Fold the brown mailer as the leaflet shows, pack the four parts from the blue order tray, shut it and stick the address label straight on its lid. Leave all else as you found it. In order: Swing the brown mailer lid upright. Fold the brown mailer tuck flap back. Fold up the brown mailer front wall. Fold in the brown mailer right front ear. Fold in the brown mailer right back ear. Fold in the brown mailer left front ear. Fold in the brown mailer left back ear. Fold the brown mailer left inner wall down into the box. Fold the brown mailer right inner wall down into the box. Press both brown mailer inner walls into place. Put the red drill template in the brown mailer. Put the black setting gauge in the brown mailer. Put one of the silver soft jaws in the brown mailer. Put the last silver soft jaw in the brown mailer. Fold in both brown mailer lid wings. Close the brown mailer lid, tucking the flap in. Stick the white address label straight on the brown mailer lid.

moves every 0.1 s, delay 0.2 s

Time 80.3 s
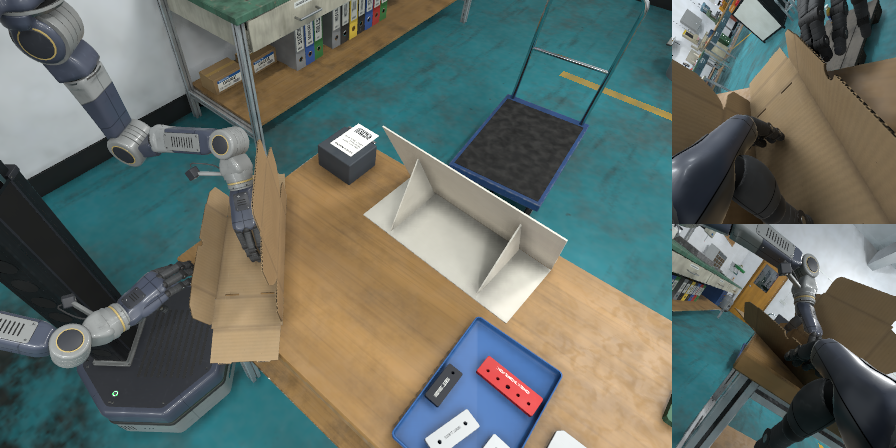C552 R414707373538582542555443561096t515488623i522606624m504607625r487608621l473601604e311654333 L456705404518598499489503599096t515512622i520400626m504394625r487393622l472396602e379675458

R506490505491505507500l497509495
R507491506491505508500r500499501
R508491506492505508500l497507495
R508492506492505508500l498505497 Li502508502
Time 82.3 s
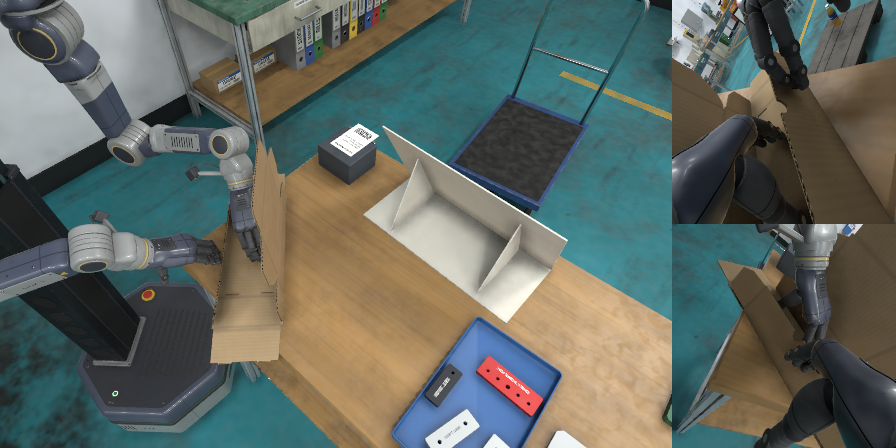C552 R424696379507600504582492557096t515488623i522606624m504607625r488605622l473603603e329668340 L456705404518598499489503599096t516512622i521400626m504394625r487393622l472396602e379675458

Rr498509497
hold
Rr499509497l500502499
hold
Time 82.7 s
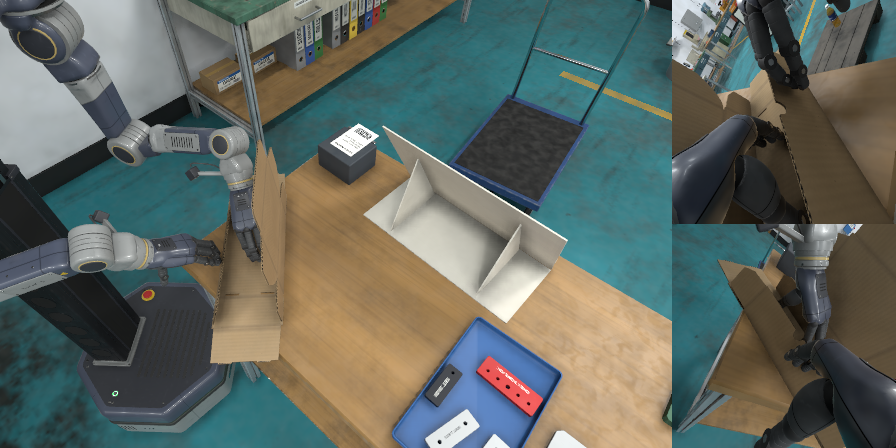C552 R423696379506600504582493557096t515488623i522606624m504607625r487606622l472603603e329668340 L456705404518598499489503599096t516512622i521400626m504394625r487393622l472396602e379675458

Rr499509497
hold
Rr499509497
hold
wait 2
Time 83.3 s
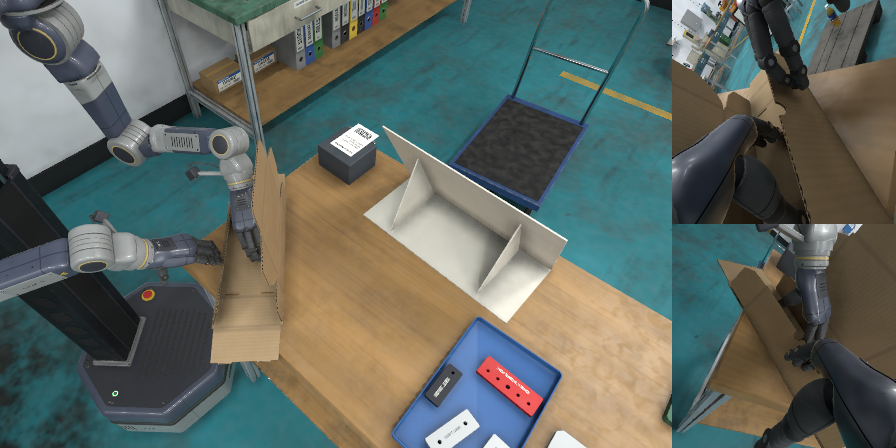C552 R423696379506600504582493557096t515488623i522606624m504607625r487607621l472604602e329668340 L456705404518598499489503599096t516512622i521400626m504394625r487393622l472396602e379675458

hold
Li502509502
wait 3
Rr498507498
hold
hold
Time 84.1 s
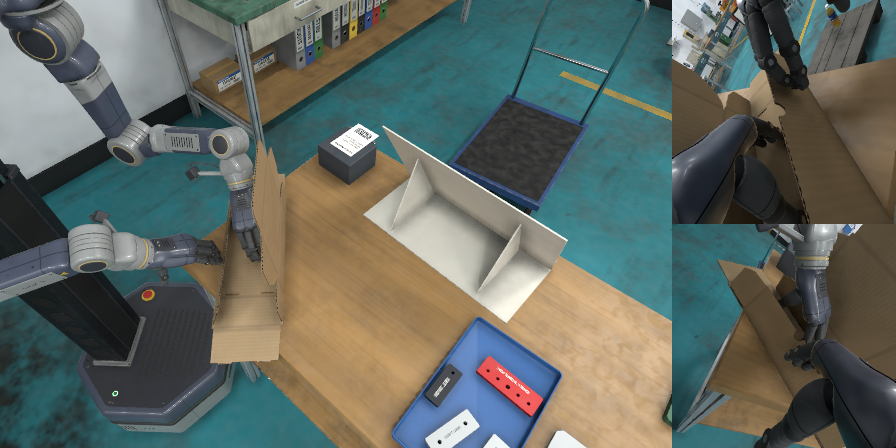C552 R423696379506600504582493557096t515488623i522606624m504607625r487608621l472604602e329668340 L456705404518598499489503599096t516512622i521400626m504394625r487393622l472396602e379675458

Rr499506498
Rr499505498
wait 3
Rr499504499
hold
hold
R503502499499500501500
R505503499498501502500r499504499
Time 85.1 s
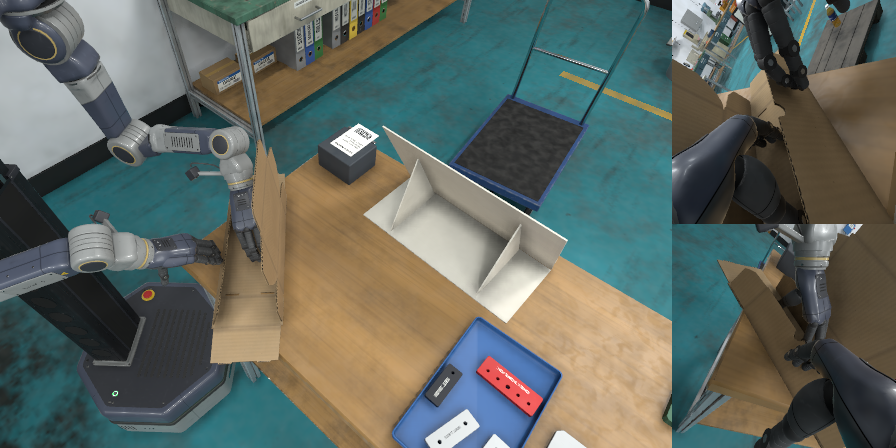C552 R424696379506600504582492557096t515488623i522606624m504607625r487608622l472604602e330668340 L456705404518598499489503599096t516512622i521400626m504394625r487393622l472396602e379675458

R506503499498501503500
R505503499498501503500
R506503498r498504498
R505503498498501502500
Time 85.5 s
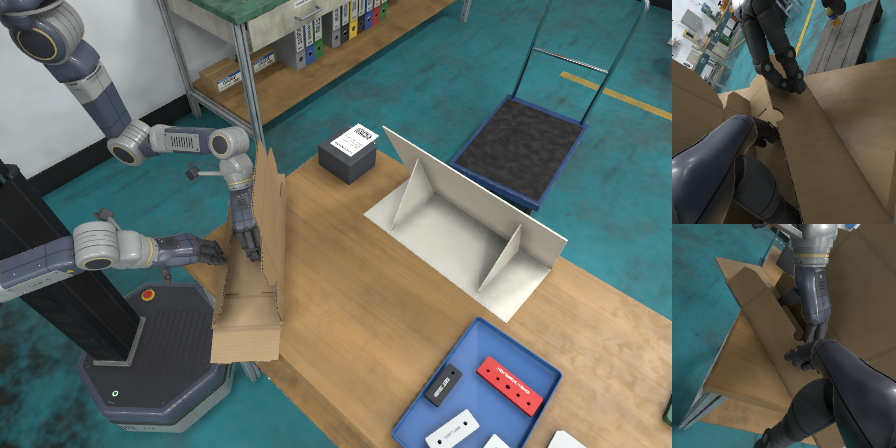C552 R425696379504600502583496556096t515488623i522606624m504607625r489607622l472604602e333670342 L456705404518598499489503599096t516512622i521400626m504394625r487393622l472396602e379675458

R504503498r497504498
hold
hold
Rr496505499
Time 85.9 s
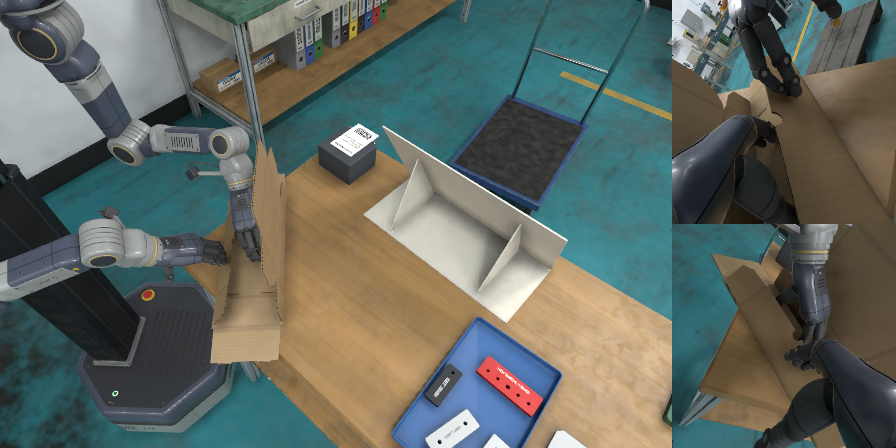C552 R427696379503600501583497556096t515488623i522606624m504607625r489607621l472604602e335671343 L456705404518598499489503599096t516512622i521400626m504394625r487393622l472396602e379675458

hold
Rr495505499
Rr496504499
Rr496504499
hold
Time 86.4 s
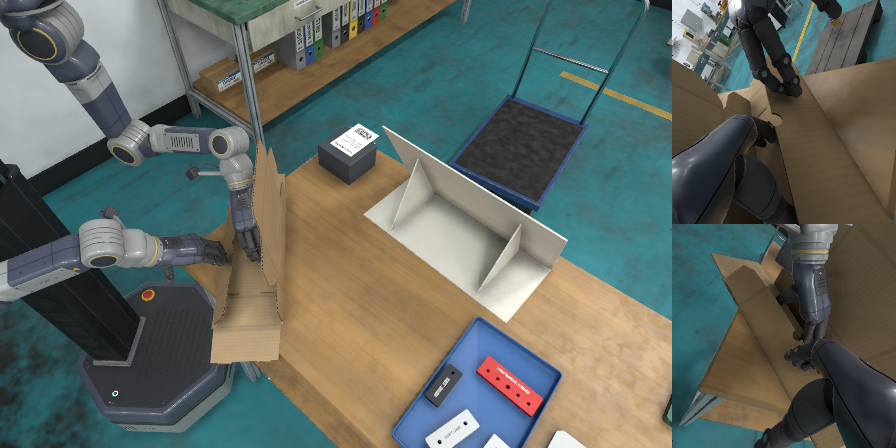C552 R427696379503600501583497556096t515488623i522606624m504607625r488607621l472604602e335671343 L456705404518598499489503599096t516512622i521400626m504394625r487393622l472396602e379675458

hold
hold
hold
hold
hold
Rr497503499 Li501509502
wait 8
Li502509502
hold
hold
hold
hold
Rr498503500
hold
hold
hold
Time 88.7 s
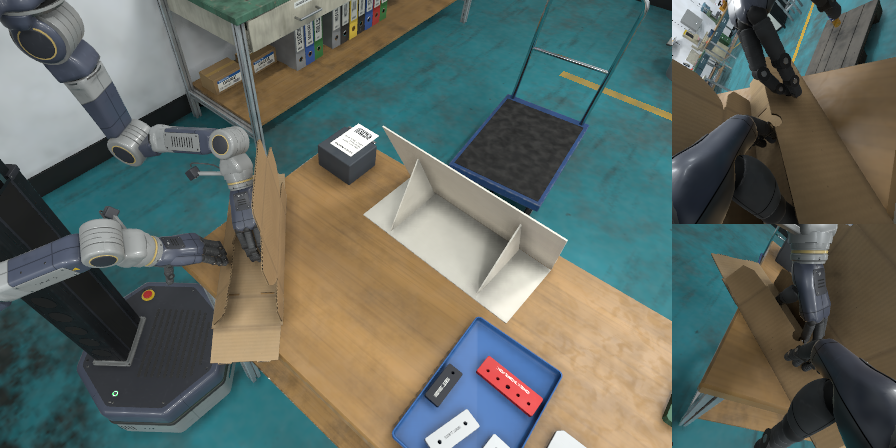C552 R427696379503600501583497556096t515488623i522606624m504607625r487607622l472604602e335671343 L456705404518598499489503599096t516512622i521400626m504394625r487393622l472396602e379675458

hold
Rr498502499
hold
Rr498502498
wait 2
R493503492500501500500
R486503484501501499500r498503500
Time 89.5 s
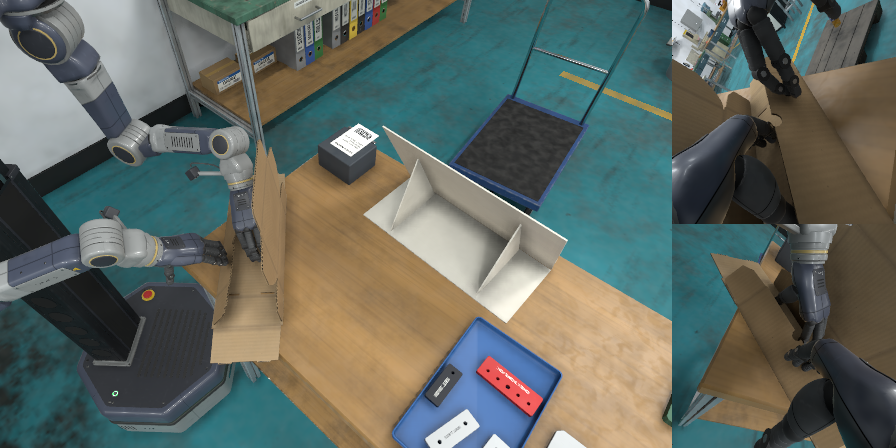C552 R427696379503600501583497556096t515488623i522606624m504607625r487607621l472604602e335671343 L456705404518598499489503599096t516512622i521400626m504394625r487393622l472396602e379675458

R483503481502501498500
R483504481501502498500
R485504481501502499500r500500501
R487505482501502499500r501498501
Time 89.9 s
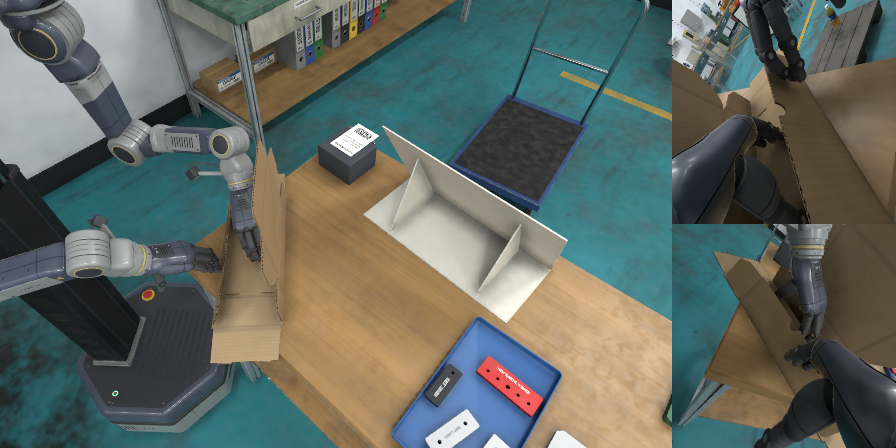C552 R421697373506600503584493554096t515488623i522606624m504607625r486609621l472604602e323665340 L456705404518598499489503599096t516512622i521400626m504394625r487393622l472396602e379675458

R490505482r502497501 Li501509502
R494505482500502500500
R498506481500502500500r501499500
R501505480500502500500
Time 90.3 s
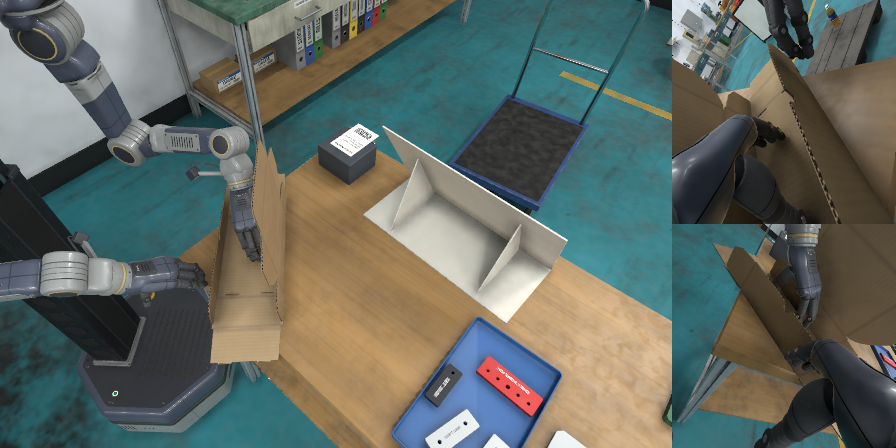C552 R416699365508600504585491552096t515488623i522606624m504607625r487607622l472604602e315659339 L456705404518598499489503599096t516512622i521400626m504394625r487393622l472396602e379675458

R504504479500502500500
R507504479 Li501508502
R505502487500501500500
Re501500497
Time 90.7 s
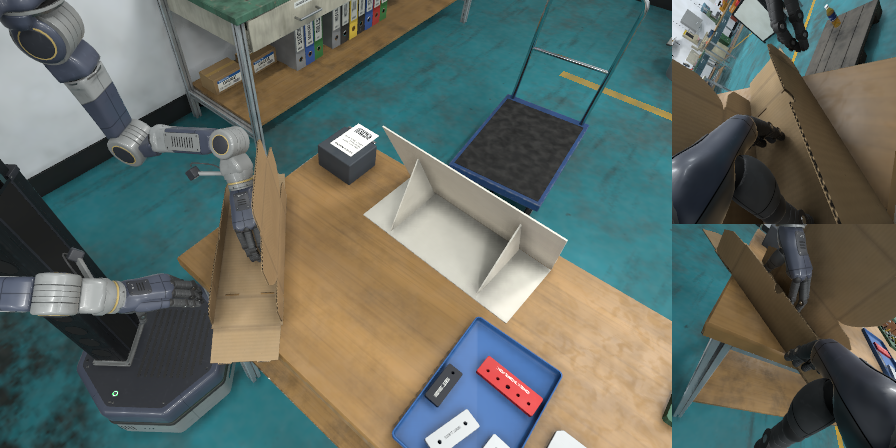C552 R417701355508600504586491549096t515488623i522606624m504607625r487607622l472604602e316660340 L456705404518598499489503599096t516512622i521400626m504394625r487393622l472396602e379675458

Li501507501
hold
Li501506501
hold
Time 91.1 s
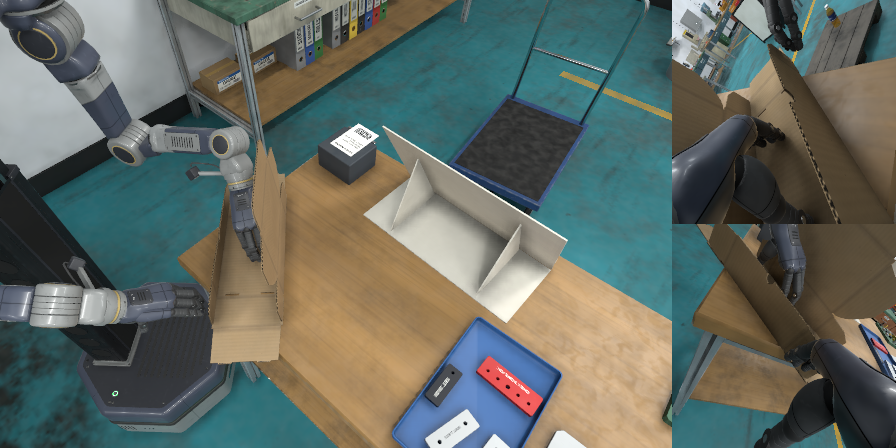C552 R418701353508600504587491549096t515488623i522606624m504607625r487607622l472604602e316660339 L456705404518598499489503599096t516512622i521400626m504394625r487393622l472396602e379675458

hold
Li502507502
Li502508502
hold
hold
R500500500
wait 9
R506500495500495500500 Li501507502
R512499490500489500500
R514499490500487500500 Li501507501
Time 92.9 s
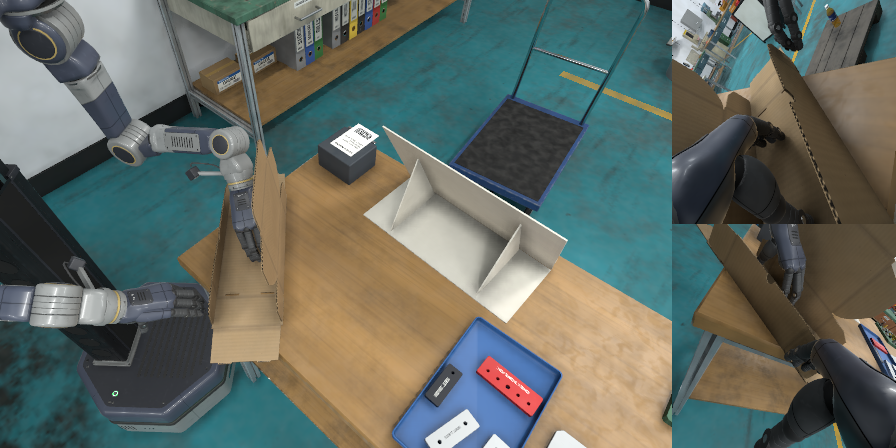C552 R418701353508600504586491550096t515488623i522606624m504607625r488607622l472604602e318661339 L456705404518598499489503599096t516511622i521400626m504394625r487393622l472396602e379675458

R514499492500487500500 Li501506501
R514500493500487500500 Li501505501
R514500494500487500500
R514500496500486500500
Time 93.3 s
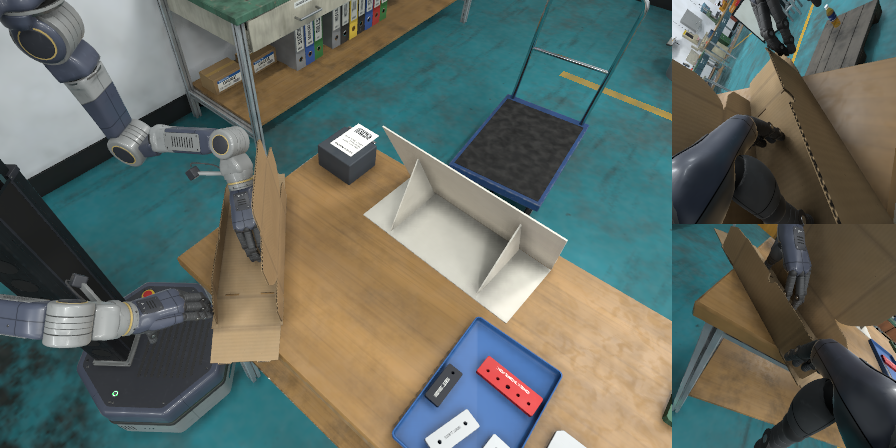C552 R424701348507600506575491566096t515488623i522606624m504607625r488607622l472604603e332669340 L456705404518598499489503599096t516511622i521400626m504394625r487393622l472396602e379675458

R514499497500486500500l499501499
R515499498499487500500
R516500499499487500500
R516500502500487501500r499502499l500502499
